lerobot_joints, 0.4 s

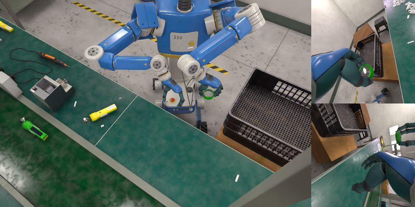R joints 67 67 -58 137 55 -65 17, 486 -82 925, 42 -19 -89, 42 91 0, 65, tips 15 7 124, 21 87 125, 4 87 125. L joints 129 37 -108 86 116 -108 149, 533 86 1063, 0 0 -100, 1 -100 0, 45, tips 15 -16 125, 21 -75 125, 4 -76 125. Torso joints 504. Base. Camera 1147 -114 2023, -51 -4 -86, 1 100 -5
{"right_j1.pos": 66.5, "right_j2.pos": 66.5, "right_j3.pos": -58.2, "right_j4.pos": 137.0, "right_j5.pos": 54.7, "right_j6.pos": -65.4, "right_j7.pos": 16.6, "right_grip.pos": 68, "right_thumb_x.pos": 15.5, "right_thumb_y.pos": 6.8, "right_thumb_z.pos": 124.4, "right_index_x.pos": 20.9, "right_index_y.pos": 86.9, "right_index_z.pos": 125.2, "right_middle_x.pos": 4.2, "right_middle_y.pos": 86.9, "right_middle_z.pos": 125.4, "left_j1.pos": 128.8, "left_j2.pos": 37.3, "left_j3.pos": -108.1, "left_j4.pos": 86.0, "left_j5.pos": 115.9, "left_j6.pos": -107.6, "left_j7.pos": 148.8, "left_grip.pos": 46, "left_thumb_x.pos": 15.1, "left_thumb_y.pos": -15.6, "left_thumb_z.pos": 124.5, "left_index_x.pos": 21.3, "left_index_y.pos": -74.5, "left_index_z.pos": 125.2, "left_middle_x.pos": 3.9, "left_middle_y.pos": -75.7, "left_middle_z.pos": 125.5, "t1.pos": 504.1, "forward.pos": 0.0, "left.pos": 0.0, "turn_left.pos": 0.0}

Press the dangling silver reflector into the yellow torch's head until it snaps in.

{"right_j1.pos": 66.6, "right_j2.pos": 66.5, "right_j3.pos": -58.2, "right_j4.pos": 137.1, "right_j5.pos": 54.7, "right_j6.pos": -65.5, "right_j7.pos": 16.7, "right_grip.pos": 68, "right_thumb_x.pos": 15.5, "right_thumb_y.pos": 6.9, "right_thumb_z.pos": 124.4, "right_index_x.pos": 20.8, "right_index_y.pos": 87.5, "right_index_z.pos": 125.2, "right_middle_x.pos": 4.3, "right_middle_y.pos": 87.2, "right_middle_z.pos": 125.5, "left_j1.pos": 128.9, "left_j2.pos": 37.5, "left_j3.pos": -108.1, "left_j4.pos": 86.2, "left_j5.pos": 115.9, "left_j6.pos": -107.5, "left_j7.pos": 148.9, "left_grip.pos": 31, "left_thumb_x.pos": 16.1, "left_thumb_y.pos": -36.6, "left_thumb_z.pos": 120.5, "left_index_x.pos": 19.9, "left_index_y.pos": -61.7, "left_index_z.pos": 122.6, "left_middle_x.pos": 4.8, "left_middle_y.pos": -67.4, "left_middle_z.pos": 123.5, "t1.pos": 504.1, "forward.pos": 46.1, "left.pos": -43.6, "turn_left.pos": -14.0}
